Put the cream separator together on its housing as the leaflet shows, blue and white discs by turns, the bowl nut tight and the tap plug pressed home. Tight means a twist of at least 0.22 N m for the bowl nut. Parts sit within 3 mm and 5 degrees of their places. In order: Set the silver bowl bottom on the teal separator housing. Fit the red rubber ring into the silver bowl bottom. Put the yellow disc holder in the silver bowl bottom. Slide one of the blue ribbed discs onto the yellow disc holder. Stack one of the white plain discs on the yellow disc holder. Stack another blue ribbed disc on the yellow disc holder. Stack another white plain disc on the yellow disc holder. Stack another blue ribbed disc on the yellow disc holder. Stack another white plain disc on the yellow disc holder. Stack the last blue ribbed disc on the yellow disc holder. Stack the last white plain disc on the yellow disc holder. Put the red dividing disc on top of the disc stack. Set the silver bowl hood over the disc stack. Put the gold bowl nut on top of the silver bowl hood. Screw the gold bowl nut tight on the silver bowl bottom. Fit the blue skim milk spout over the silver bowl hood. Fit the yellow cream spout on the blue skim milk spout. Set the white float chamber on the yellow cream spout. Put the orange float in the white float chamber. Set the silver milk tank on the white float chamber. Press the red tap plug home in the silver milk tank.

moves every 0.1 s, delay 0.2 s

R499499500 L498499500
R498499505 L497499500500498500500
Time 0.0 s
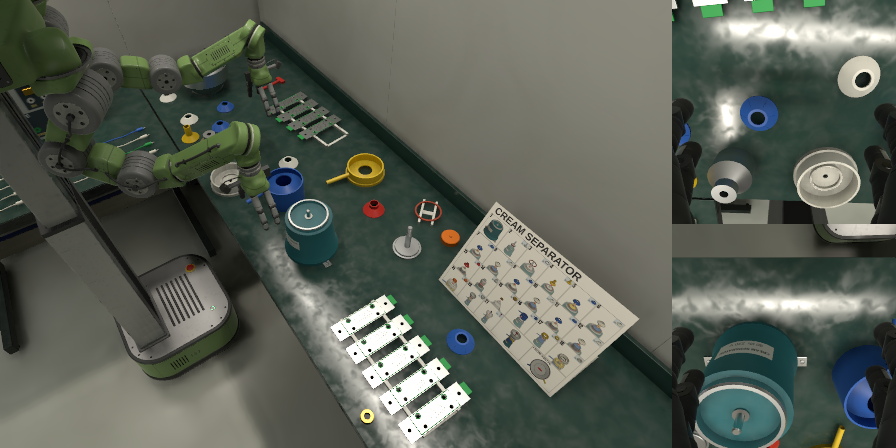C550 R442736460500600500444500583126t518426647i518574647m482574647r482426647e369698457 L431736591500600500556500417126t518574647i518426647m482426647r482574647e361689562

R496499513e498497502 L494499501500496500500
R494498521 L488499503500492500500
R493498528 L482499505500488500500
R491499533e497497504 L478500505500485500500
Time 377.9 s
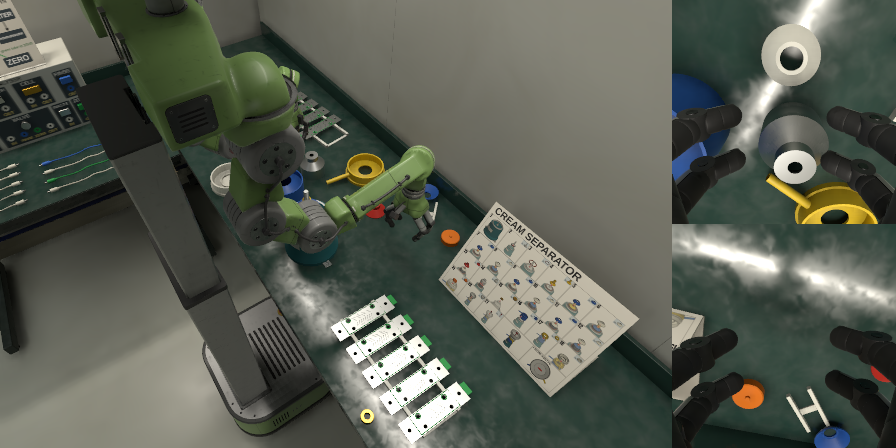C550 R549747448500600500425500566064t519460641i518540641m482539641r482460641e484696408 L458757557500600500549500587057t519536637i518463637m482464637r482536637e419697490

L488520509
L493520506
L496521503
L497521501
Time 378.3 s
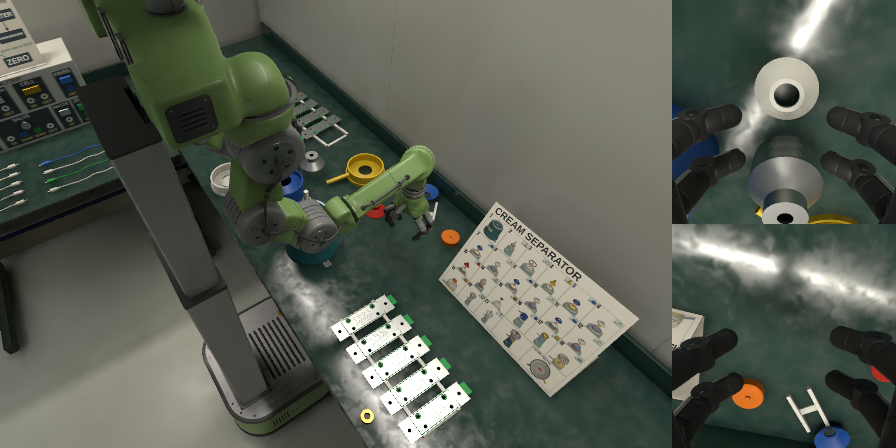C550 R549747448500600500425500566064t519460641i518540641m482539641r482460641e484696408 L452766562500600499546501589057t519536637i518463637m482464637r482536637e419699493

L498520501
L499516501
L499509500
hold
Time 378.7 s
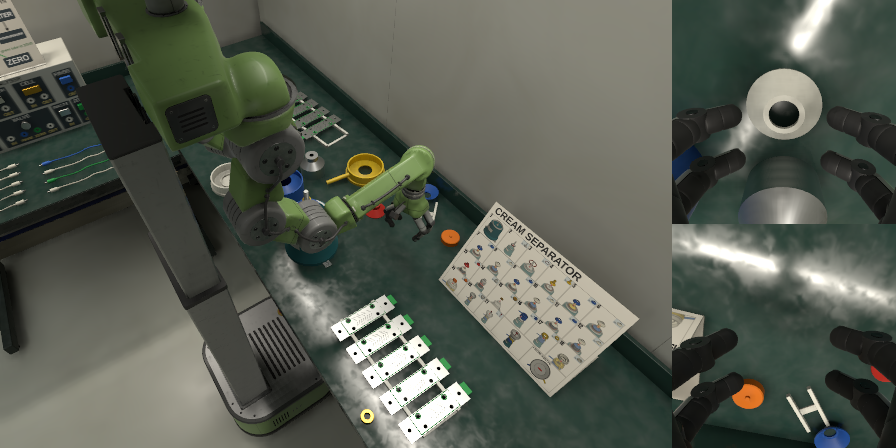C550 R549747448500600500425500566064t519460641i518540641m482539641r482460641e484696408 L451775563500600500546501589057t519536637i518463637m482464637r482536637e419701494

hold
hold
hold
L499505500501499500500
L498510500
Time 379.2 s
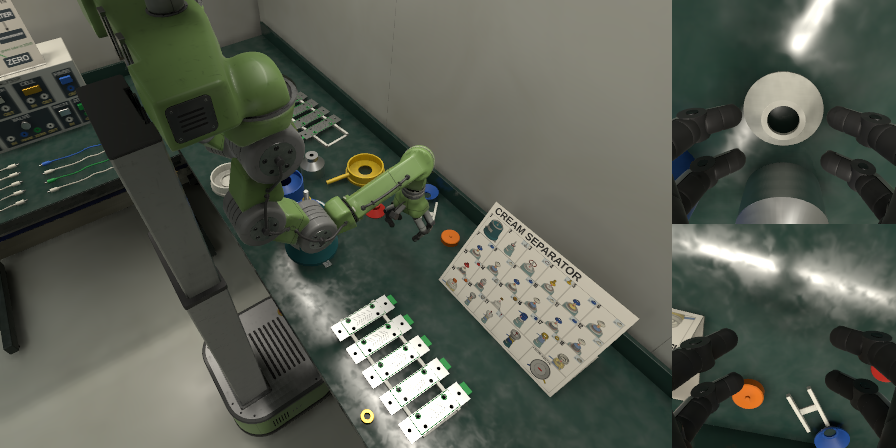C550 R549747448500600500425500566064t519460641i518540641m482539641r482460641e484696408 L451776563500600500546500589057t519536637i518463637m482464637r482536637e419701494

L498513500
L498513499
L499511499
L499509499
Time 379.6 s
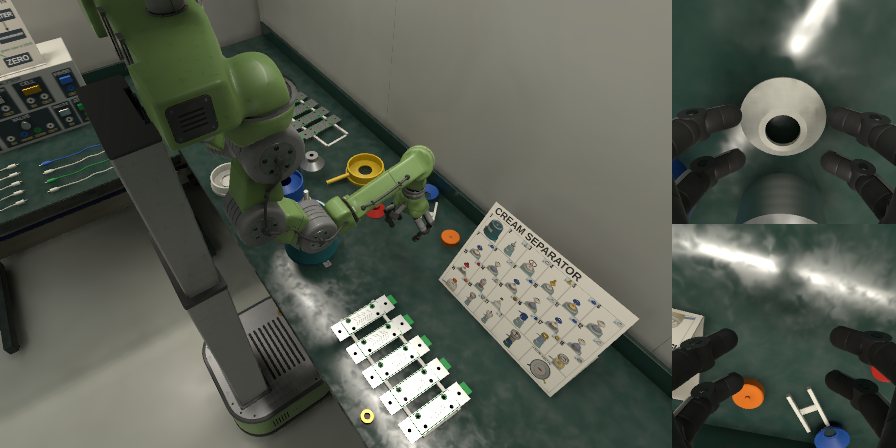C550 R549747448500600500425500566064t519460641i518540641m482539641r482460641e484696408 L451780563499600501545500589057t519536637i518463637m482464637r482536637e420702494

L499506499
L499506499
L500505499
L500505499
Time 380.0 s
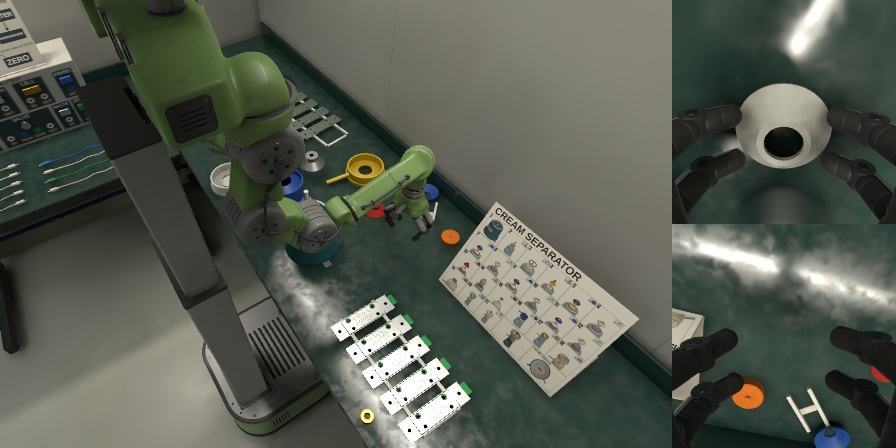C550 R549747448500600500425500566064t519460641i518540641m482539641r482460641e484696408 L450784563499600501545500589057t519536637i518463637m482464637r482536637e420702495

L500504500
L499504500
hold
hold
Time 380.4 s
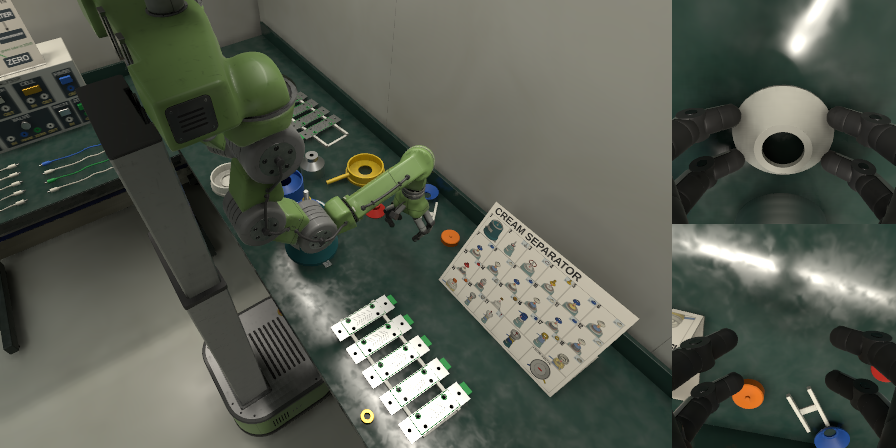C550 R549747448500600500425500566064t519460641i518540641m482539641r482460641e484696408 L451786563500600501545499589058t519536637i518463637m482463637r482536637e420703496

hold
Lt500499500i500503500m500502500r500499500
Lt500496499i500507499m500507499r500494499
Lt500495499i500508499m500508499r500493499
hold
Lt500496499
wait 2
L499501498t500495498i500509498m500509498r500491498
L499498498
L499496499
L499495499
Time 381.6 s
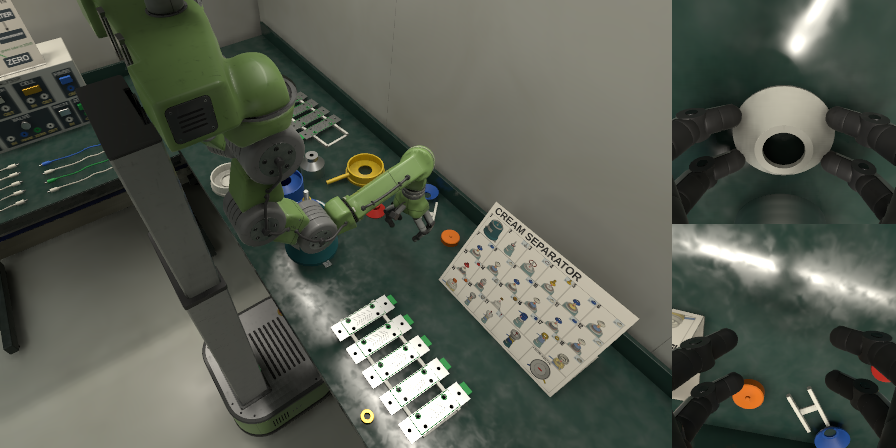C550 R549747448500600500425500566064t519460641i518540641m482539641r482460641e484696408 L451786563500600501545499589056t519535636i518463637m482464636r482536637e420703496

L499494499
L499494499
L500495499
hold
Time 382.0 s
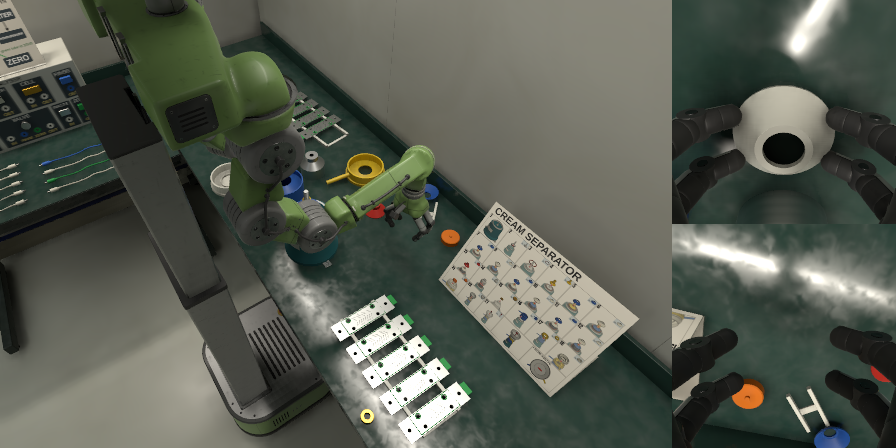C550 R549747448500600500425500566064t519460641i518540641m482539641r482460641e484696408 L450785563500600501545500589056t519535636i518463637m482464636r482536637e420703495

hold
hold
L500491499
L500482499
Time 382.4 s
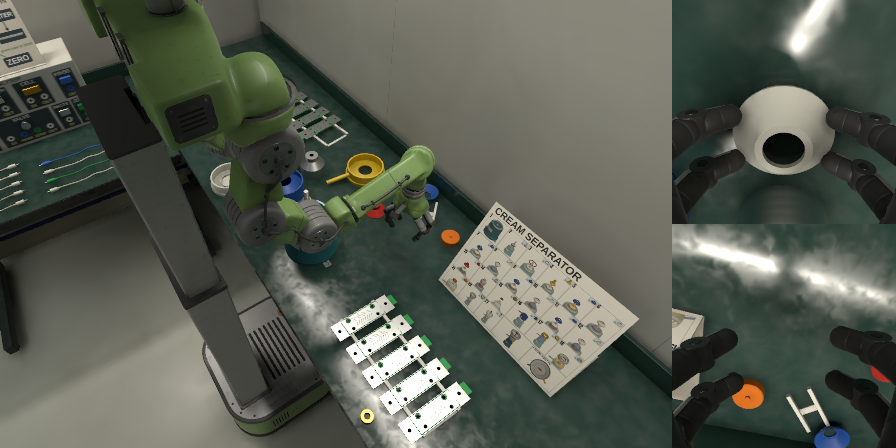C550 R549747448500600500425500566064t519460641i518540641m482539641r482460641e484696408 L451784563500600501545500589056t519535636i518463637m482464636r482536637e420703495

L500476498500501500500
L500475498
L501474498500501500500
L502473499499501500500
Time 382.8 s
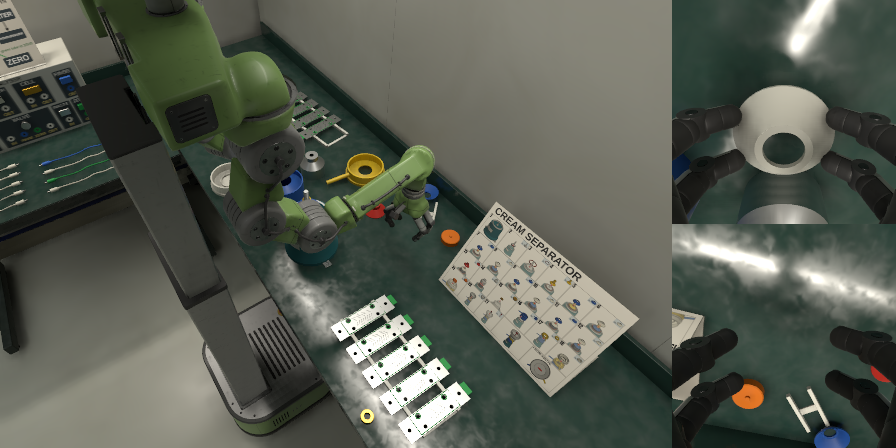C550 R549747448500600500425500566064t519460641i518540641m482539641r482460641e484696408 L451776563500600501546499589056t519535636i518463637m482464636r482536637e419702493

L502474499499502500500
L503475497
L506477493
L509477491500502500500
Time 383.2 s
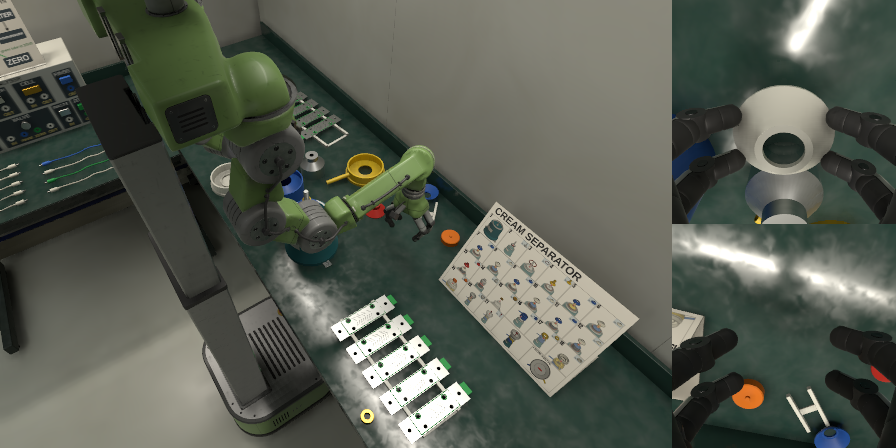C550 R549747448500600500425500566064t519460641i518540641m482539641r482460641e484696408 L452766562500600501547500588056t519535636i518463637m482464636r482536637e419700493

L512479487500503500500
L515481483499504500500
L517483480499504500500
L519485480499504500500
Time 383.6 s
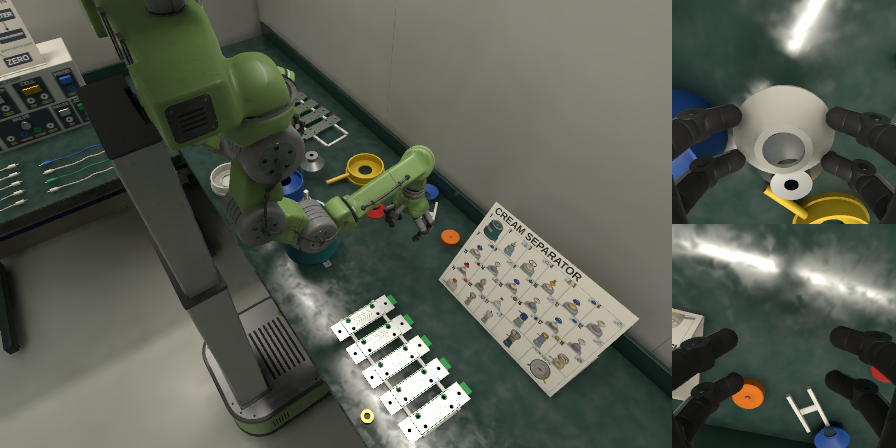C550 R549747448500600500425500566064t519460641i518540641m482539641r482460641e484696408 L456757558500600501550499587056t519535636i518463637m482464636r482536637e419698491

L519486480500503500500
L519485480500503500500
L518485480499504500500
L517485480499504500500
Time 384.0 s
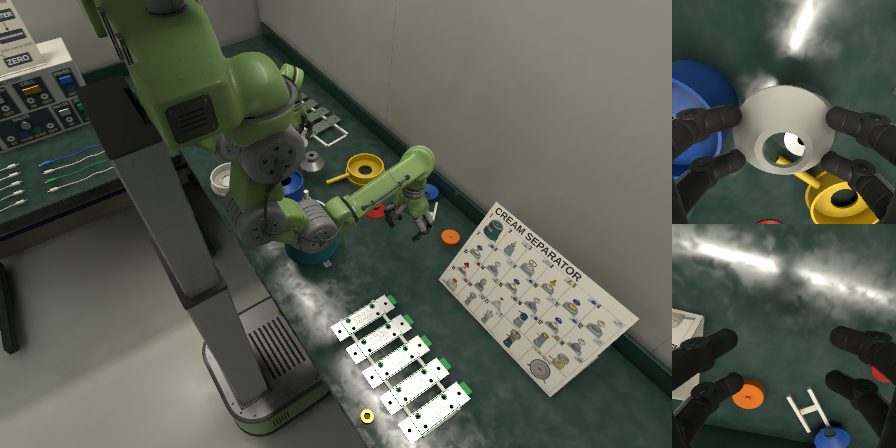C550 R549747448500600500425500566064t519460641i518540641m482539641r482460641e484696408 L464751550500600501554499584056t519535636i518463637m482464636r482536637e419696488

L517485479500503499500
L517485478500503499500
L515486477499504500500
L513486477499504500500
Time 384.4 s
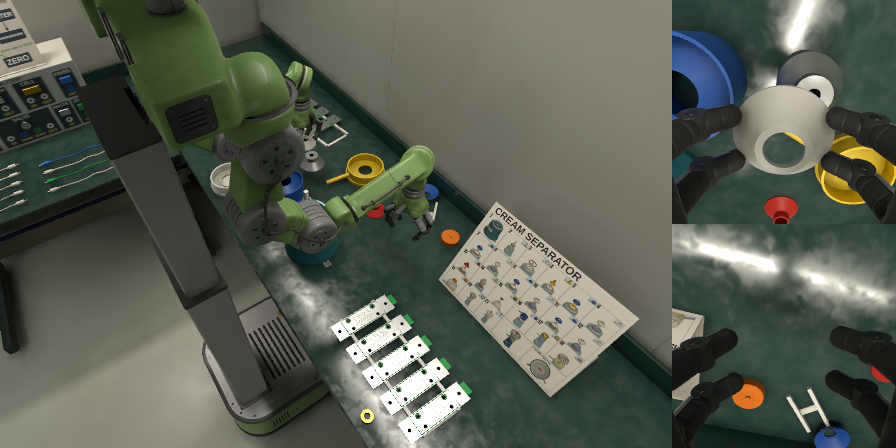C550 R549747448500600500425500566064t519460641i518540641m482539641r482460641e484696408 L472744542500600501558499581056t519535636i518463637m482464636r482536637e419695487

L512487476499504500500
L512487475500503500500
L511486474500503500500t500496500
L509486473499504500500
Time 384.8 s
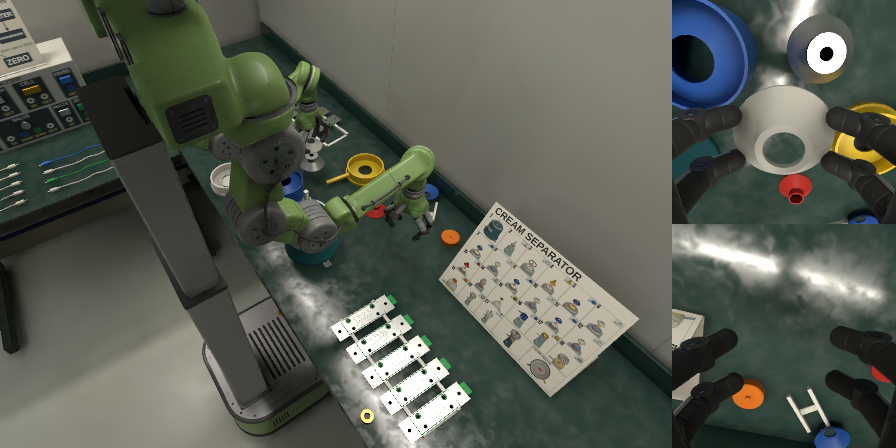C550 R549747448500600500425500566064t519460641i518540641m482539641r482460641e484696408 L478739532500600501563500578056t519535636i518463637m482464636r482536637e419693485

L507486474499504499500
L506487473499503499500
L507487473499503500500
L508486473500504500500
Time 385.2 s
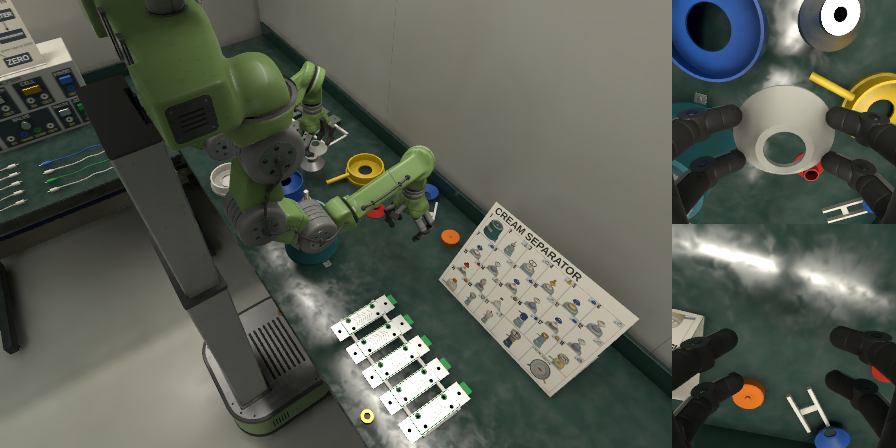C550 R549747448500600500425500566064t519460641i518540641m482539641r482460641e484696408 L482733522500600501567499574056t519535637i518464637m482464636r482536637e418691484

L508488473500504500500
L507488472499503500500e499488498
Re500500500 L506489472499503500500
L504489471499504500500e497485498
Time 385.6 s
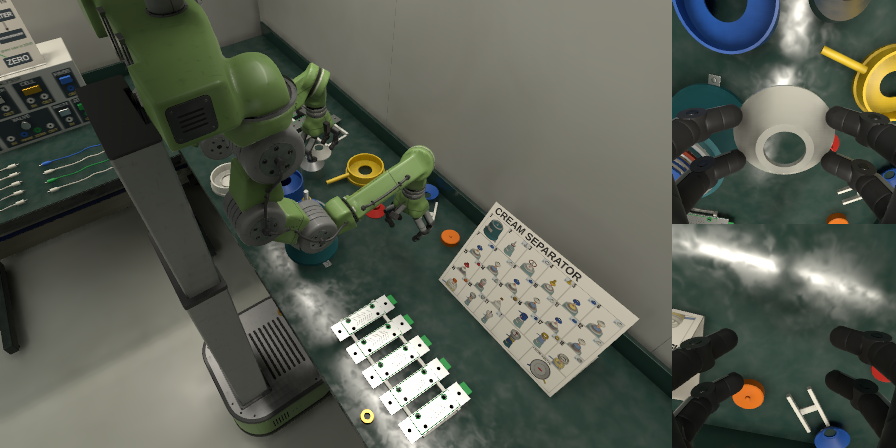C550 R549747448500600500425500566064t519460641i518540641m482539641r482460641e484696408 L485728510500600501570499571056t519536637i518464637m482464636r482536637e417689483

L502491471499504500500
L500490471500504500500
L496493470500504500500
L493494470499504500500
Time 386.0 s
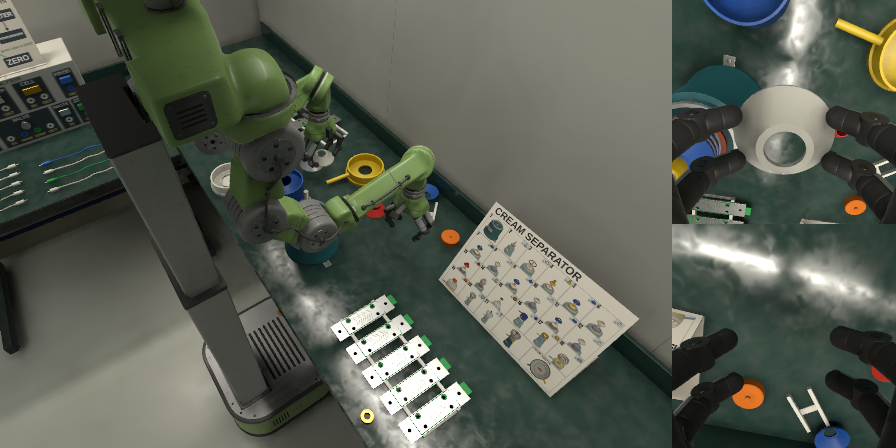C550 R549747448500600500425500566064t519460641i518540641m482539641r482460641e484696408 L487724498500600500574500567056t519536637i518464637m482464636r482536637e415683482

L491496471499503500500
L489497472499503500500
L488498471499504500500
L488498472499504500500
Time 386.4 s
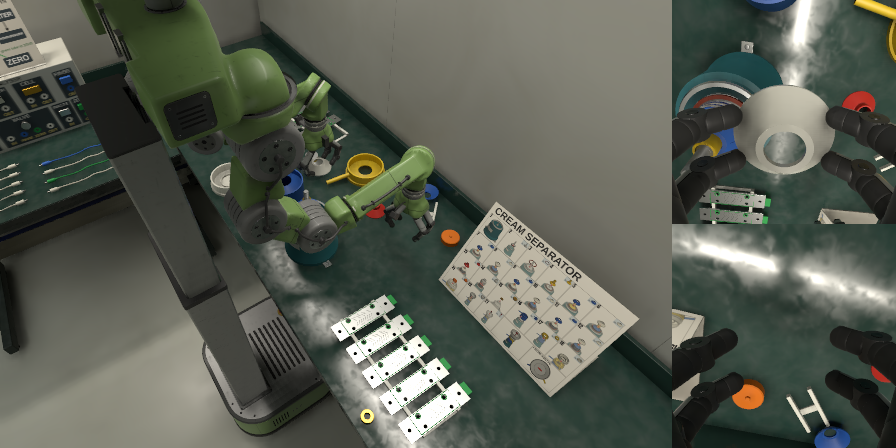C550 R549747448500600500425500566064t519460641i518540641m482539641r482460641e484696408 L485722486500600501577499563056t519536637i518464637m482464636r482536637e412683481

L490498475500503500500
L492499478
L493500480
L492500481
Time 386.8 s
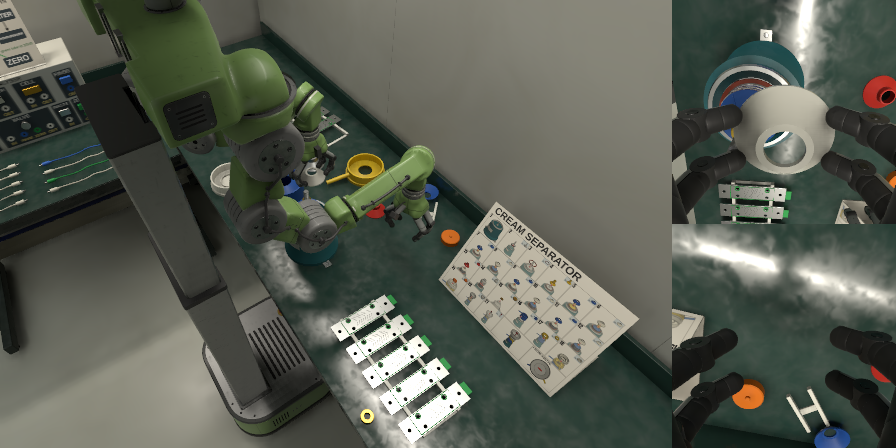C550 R549747448500600500425500566064t519460641i518540641m482539641r482460641e484696408 L481721475500600501580499560056t519535637i518464637m482464636r482536637e408683482

L493499483
L494499485
L495499488
L495500490
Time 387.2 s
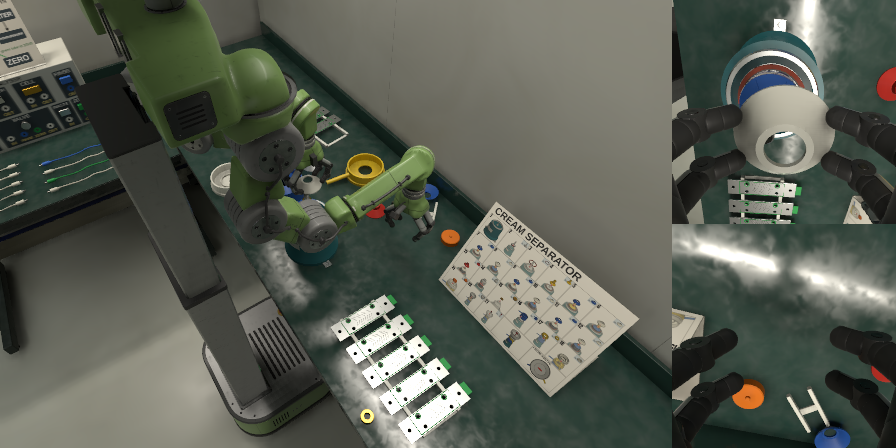C550 R549747448500600500425500566064t519460641i518540641m482539641r482460641e484696408 L478721468500600501580499560056t519535637i518464637m482464636r482536637e407683482

L496504494
L498507497
L499510499
L500511500
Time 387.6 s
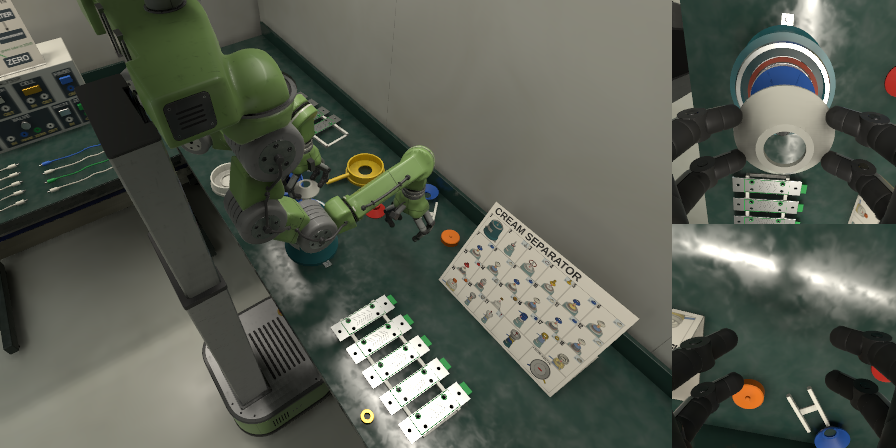C550 R549747448500600500425500566064t519460641i518540641m482539641r482460641e484696408 L477722465500600501580500560056t519535637i518464637m482464636r482536637e406684483

L500514500
L499516500
L498516499
L498515499
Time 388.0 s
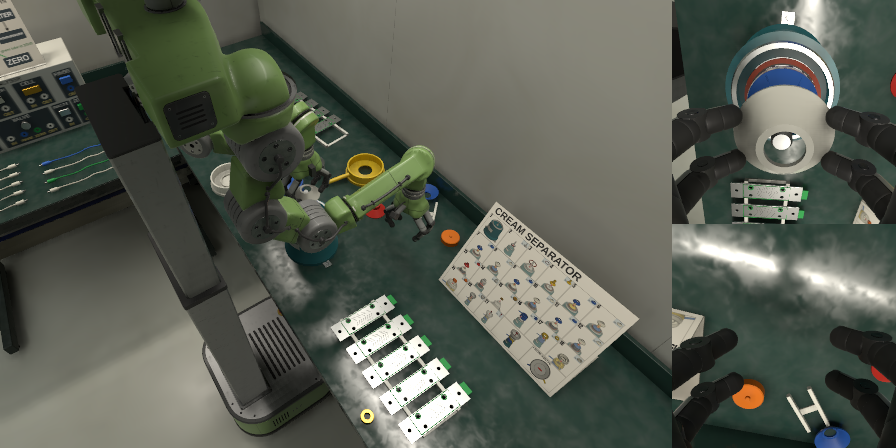C550 R549747448500600500425500566064t519460641i518540641m482539641r482460641e484696408 L477727465500600501580500560056t519536637i518464637m482464636r482536637e406688483

L498515499
L499513499
L499508499
hold
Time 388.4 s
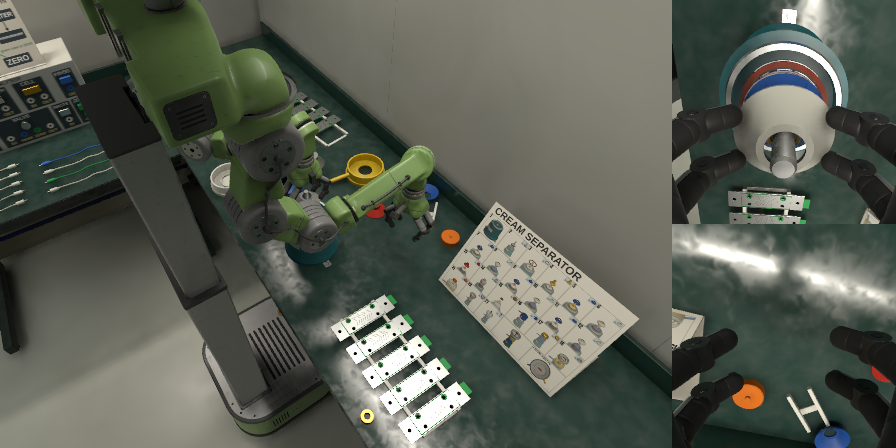C550 R549747448500600500425500566064t519460641i518540641m482539641r482460641e484696408 L477734464500600501580500560056t519536637i518464637m482464636r482536637e405692483

hold
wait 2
R499497500
L498501500
L499504500
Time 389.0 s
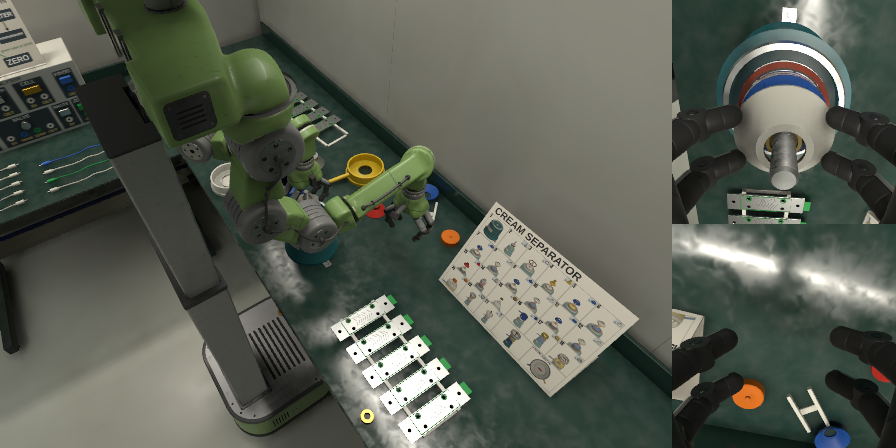C550 R549747448500600500425500566064t519460641i518540641m482539641r482460641e484696408 L477735464500600500580500560056t519536637i518464637m482464636r482536637e405693483

L499507499
L499508499
R499499499 L499508500
L499505500t499495498
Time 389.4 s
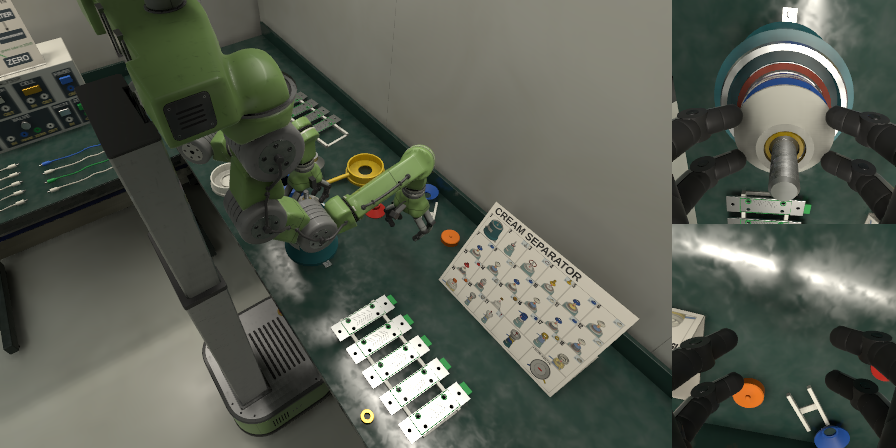C550 R549746448500600500425500566064t519460641i518540641m482539641r482460641e484696409 L477738464500600500580500560056t519536637i518464636m482464636r482536637e405693483

hold
hold
hold
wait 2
L499501499
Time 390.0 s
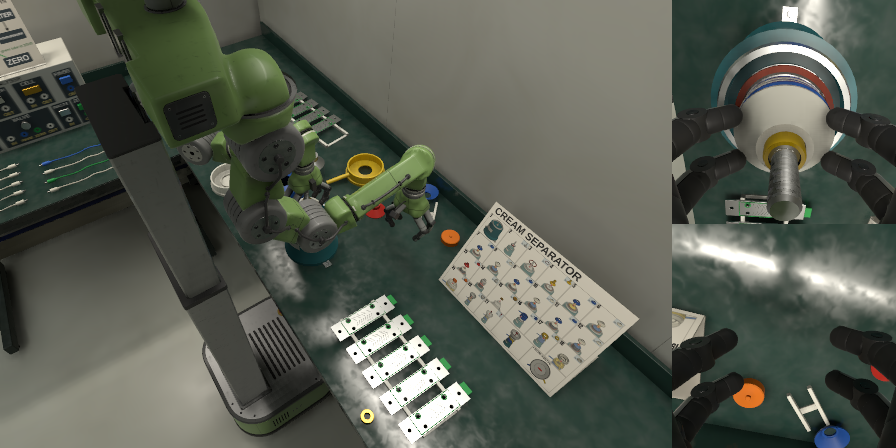C550 R549746448500600500425500566064t519460641i518540641m482539641r482460641e484696408 L477739464500600500580500560056t518536637i518464636m482464636r482536637e404694484

L499502499
hold
hold
hold
L498500500i500508498m500507499r500492498
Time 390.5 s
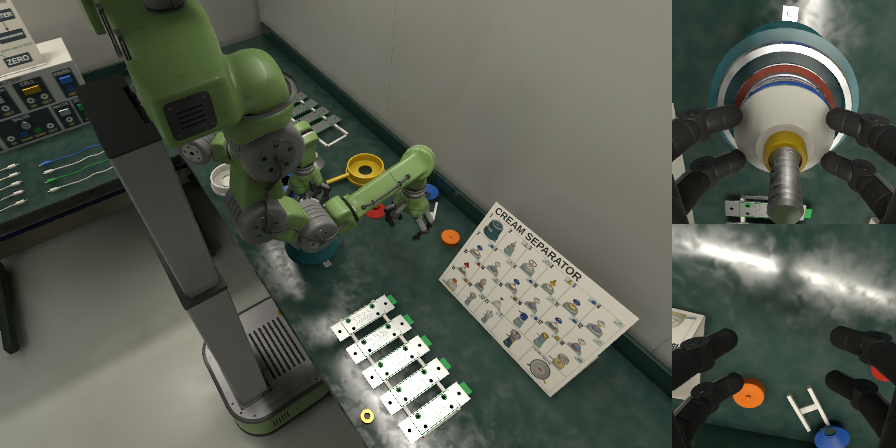C550 R549746448500600500425500566064t519460641i518540641m482539641r482460641e484696408 L477740464500600500580500560056t518536637i518464636m482464636r482536637e404695484

Lt500498499i500504499m500503499r500496499
Lt500500501i500500501m500500501r500500501
Lt500501502i500499502m500499502r500501502
Li500498503m500498503r500502503
Lt500502502i500497503m500497503r500503503
Lt500501502
hold
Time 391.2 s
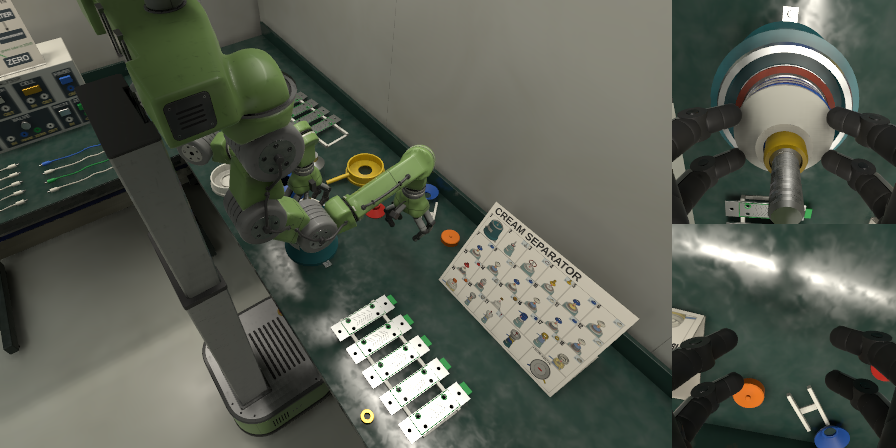C550 R549746448500600500425500566064t519460641i518540641m482539641r482460641e484696408 L477740464500600500580500560059t518537639i518462639m482462639r482538639e404695484

hold
L499498500
L499494500t500502501
L499492500r500499500
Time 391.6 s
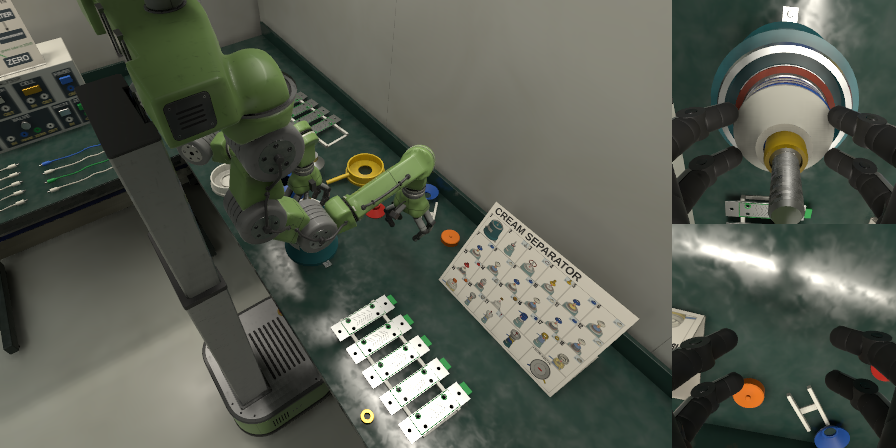C550 R549746448500600500425500566064t519460641i518540641m482539641r482460641e484696408 L476740464500600501580500560061t518538640i518460640m482460640r482540641e404695484

R499499500 L500491500
L499493500
hold
hold
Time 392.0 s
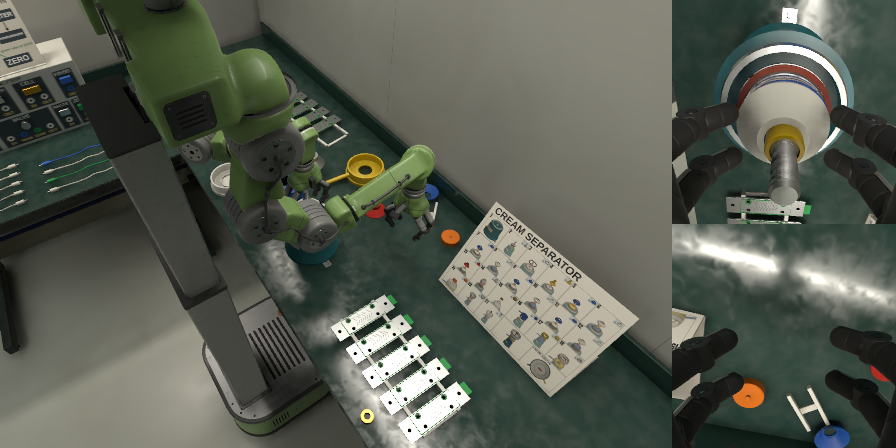C550 R549746448500600500425500566064t519460641i518540641m482539641r482460641e484696408 L477737465500600500580500560063t518540641i518460640m482461640r482539641e404694484

Lr500501500
R499502500t500501499i500498498m500499498r500501498e501506500 L499502500t501499498i500501498m500501498r500499498e501505500
R501500504t500503498i500498500m500498500r500502500 L499496500t501497498i500502500m500502500r500498500
R504495511t500505499i500493499m500494499r500507499 L499486500t500495498i500507499m500507499r500494499
R508489518500501500500t500501498i500498497m500498497r500502497 L499476501t500498497i500502497m500502497r500498497
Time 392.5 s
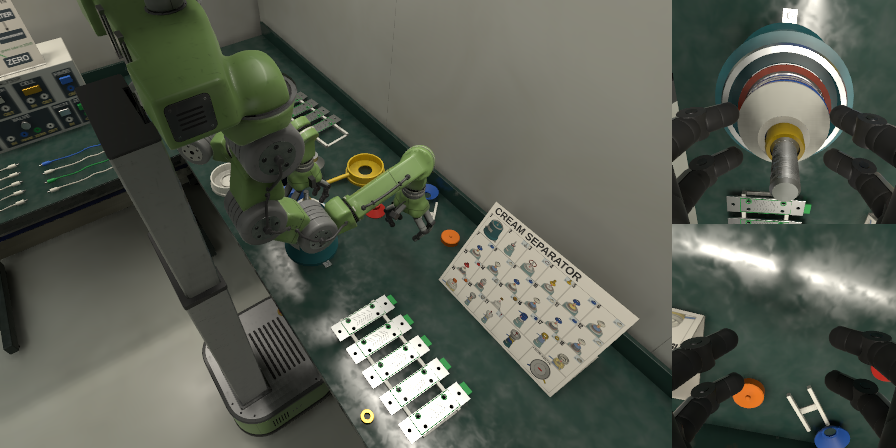C550 R549747448500600500425500566062t519461640i518539640m482539640r482461640e484696409 L476737465500600500580500560062t518539640i518461639m482461639r482538640e404694484

R508489521t500500501i500498499m500498499r500502499 L498474502t500499500i500503499m500503499r500498499
R509487523500502500500t500497500i500503499m500503499r500497499 L499472503t500503501i500497499m500497499r500503499
R509487525t499500500i500501500m500501500r500499500 L500473504t500501501i500499500m500499500r500501500
R510487525t500503499i500495498m500495498r500505498 L504479513500499500500t500497499i500504498m500504498r500495498
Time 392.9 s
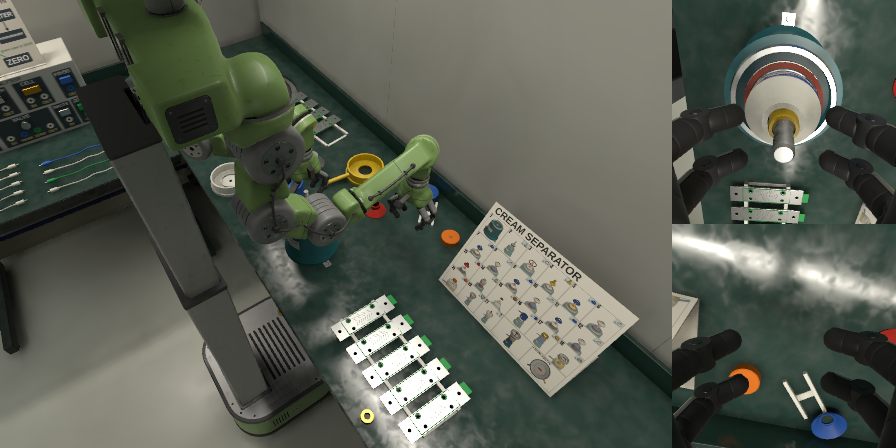C550 R553743455499600500425500566056t519463639i518535638m482535638r482464638e489695413 L476727465500600500580500560055t519536638i518465638m482465638r482535638e405690483

R510488524501501500500t500501498i500500499m500500499r500500499 L508487525500497500500t500499498i500500499m500499499r500500499
R510488523501502500500 L512493535500496500500
R510487523 L514495539500495500500i500497500m500497500
R510486523500501499500 L515495540501495500500
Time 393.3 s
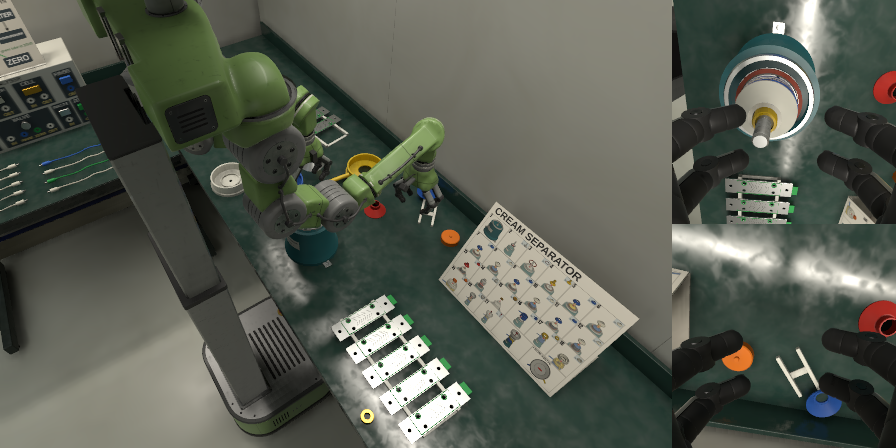C550 R557738466499600500427500568054t519464638i518534637m482534637r482466637e496691420 L479720473500600500579500562054t519535638i518466637m482465637r482534637e406684482

R509486523500501499500 L516496539501495500500
R509486523501502500500 L515496539501495500500
R509487523501502500500 L513495540501494500500
R510487523 L512494542501493499500
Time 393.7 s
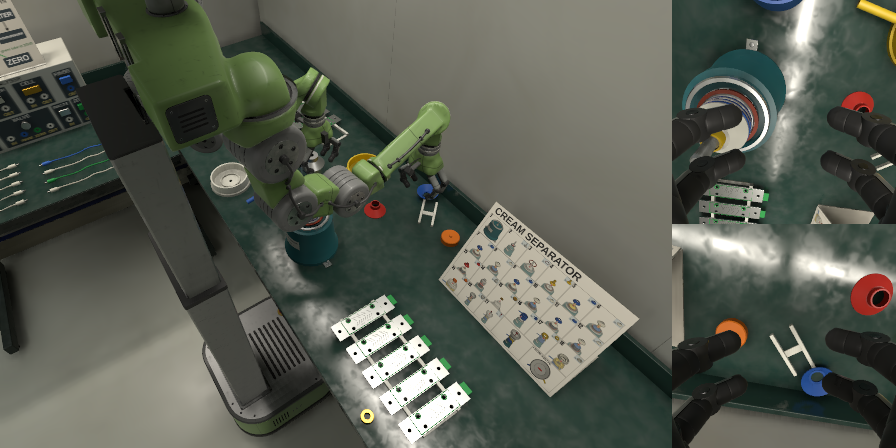C550 R561733476500600499428500569057t518464637i518536637m482536637r482464637e502687427 L485718489500600499574501567057t519537637i518464637m482463637r482536637e412681481

R510487523500501499500 L511494545501491499500
R510486524 L509494548501489500500
R509488524501501500500 L508494549501489500500
R509489523501502499500 L507494548501489499500
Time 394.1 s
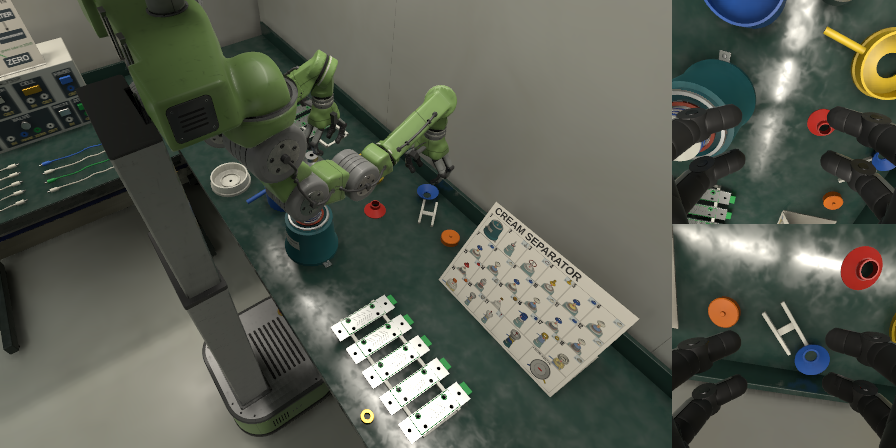C550 R566728486500600499430500571057t518464637i518536637m482536637r482464637e509681435 L490716508500600499566501575057t519537637i518464637m482463637r482536637e420679483

R508490521502502498500 L506494548501489499500
R507490520502502498500 L506494548501489500500
R507491520502502498500 L505493547501489500500
R507491520502502498500 L505493547501489500500
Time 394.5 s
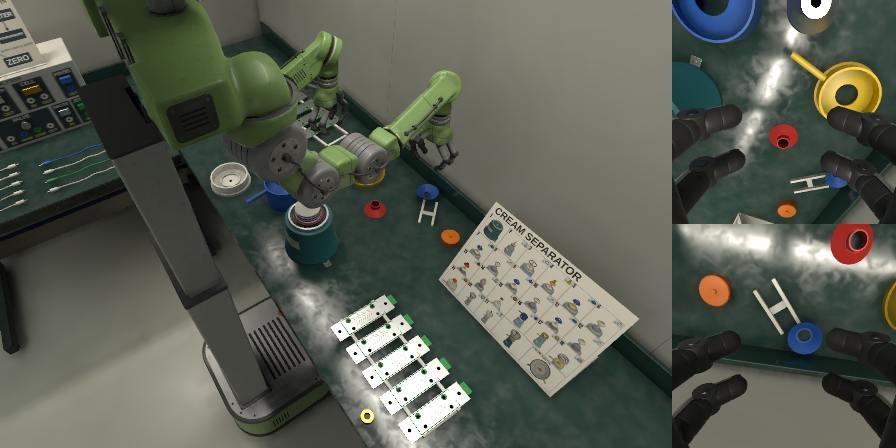C550 R570724495501600501431500573057t518464637i518536637m482536637r482464637e513674442 L493714528500600499553501585057t519537637i518464637m482463637r482536637e429677490

R507492520503501498500 L506494547502489499500e520491526
R507491521503501498500 L506494548502489499500
R506491521502502498500 L506494549501489499500e519485530
R506490521502502498500 L506493549501489500500
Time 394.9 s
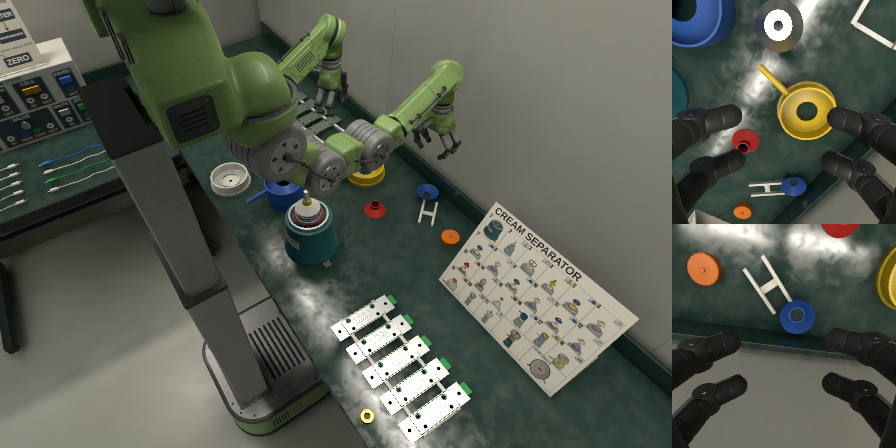C550 R573721504503600503433499574057t518464637i518536637m482536637r482464637e517669447 L496712548500600499539501592057t519537637i518463637m482463637r482536637e438673501

R507490521502502498500 L506494548501489500500
R506491519502501498500 L506494545501489499500
R505492515502501498500 L506494542502490499500
R503495508 L504494533502492499500
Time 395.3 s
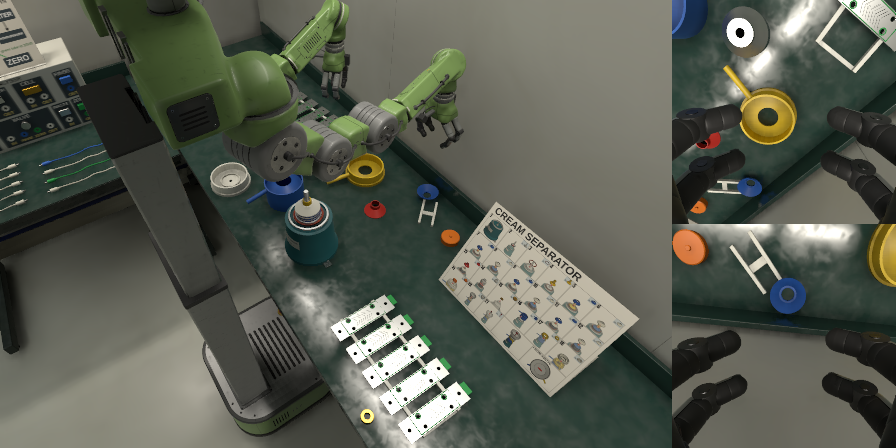C550 R576717514505600505435499576057t518464637i518536637m482536637r482464637e519661453 L498710569499600499525502597057t519537637i518463637m482463637r482536637e446667514

R501497502 L503495523501494499500
L502496512
hold
hold
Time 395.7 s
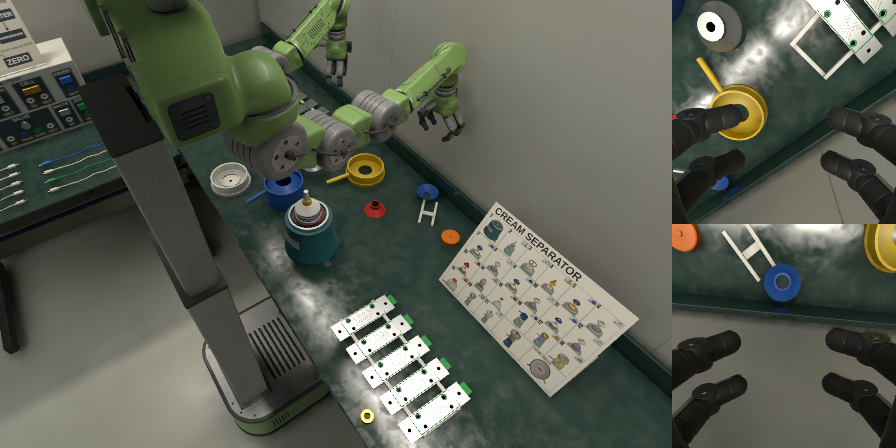C550 R578716518507600506435499576057t518464637i518536637m482536637r482464637e521656456 L500708582500600499514501599057t519537637i518463637m482463637r482536637e450663525

L500499498501500500500
hold
hold
hold
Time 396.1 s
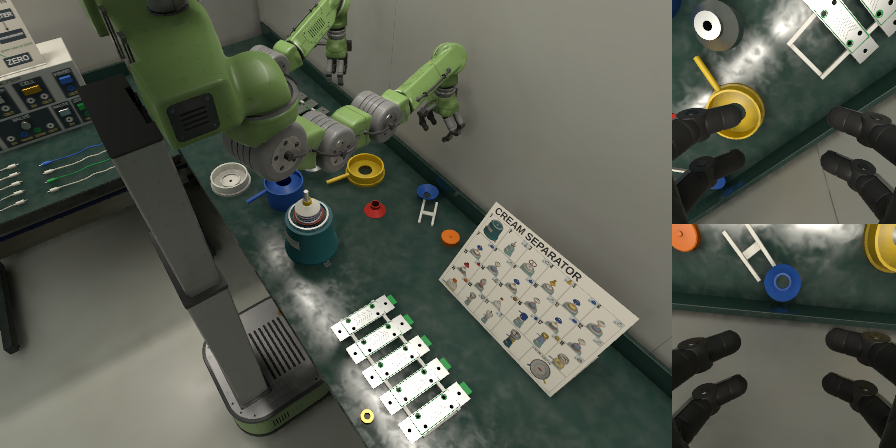C550 R578716518507600507435499576057t518464637i518536637m482536637r482464637e521656456 L500708583500600500514500599057t519537637i518463637m482463637r482536637e451663525

hold
R498499497 L500497497
R498498496 L500496496
hold
